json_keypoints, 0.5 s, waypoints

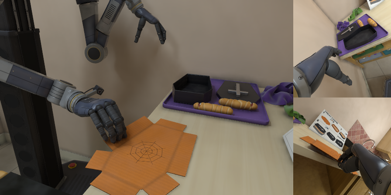R 384 -280 815, 64 -34 -70, 62 -32 72, 0, tips 16 38 123, 22 51 125, 4 51 124, -13 50 122, -27 49 109. L 369 215 992, 0 0 -100, -100 0 0, 96, tips 15 12 123, 21 -106 124, 4 -106 125, -13 -107 122, -28 -104 102. Base. Camera 527 -710 1102, -16 91 -38, 98 18 2
{"right": {"points": [307.4, -239.8, 898.4, 377.5, -276.8, 807.8, 389.8, -283.2, 822.1], "thumb": [15.6, 38.2, 123.4], "index": [21.6, 50.7, 125.3], "middle": [3.9, 51.4, 123.5], "ring": [-12.6, 49.5, 121.9], "little": [-27.3, 49.5, 109.0]}, "left": {"points": [369.7, 215.3, 1112.0, 311.5, 215.3, 992.1, 427.5, 215.3, 991.9], "thumb": [15.0, 12.0, 123.1], "index": [21.1, -105.7, 124.2], "middle": [4.0, -106.2, 125.3], "ring": [-12.6, -106.9, 121.6], "little": [-28.2, -104.4, 102.2]}, "base": [0.0, 0.0, 0.000]}

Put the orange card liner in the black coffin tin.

{"right": {"points": [334.3, -254.3, 922.6, 380.2, -278.0, 813.8, 395.8, -286.2, 824.2], "thumb": [17.6, 57.2, 116.4], "index": [19.3, 39.1, 120.2], "middle": [4.1, 49.8, 122.6], "ring": [-11.6, 43.6, 119.0], "little": [-28.0, 50.2, 109.0]}, "left": {"points": [369.6, 215.4, 1111.8, 311.5, 215.3, 991.9, 427.5, 215.3, 991.8]}}
